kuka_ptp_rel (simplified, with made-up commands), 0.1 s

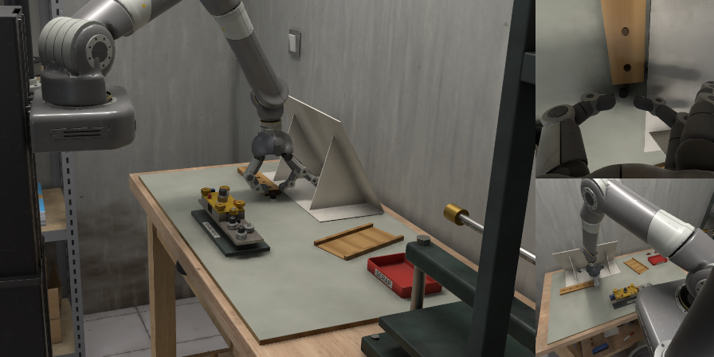R joints -42 62 -11 89 9 30 14, 570 324 36, 8 1 -100, 100 1 8, 27, tips 0 -27 158, 30 123 159, 0 24 160, -30 123 158. Torso joints 978. Base. Camera 54 -1498 707, 25 91 -32, 97 -25 3

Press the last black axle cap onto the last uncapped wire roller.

PTP_REL {A1 -0.06, A2 0.31, A3 0.03, A4 -0.22, A5 0.06, A6 -0.10, A7 0.11}
GRIP(27.2)
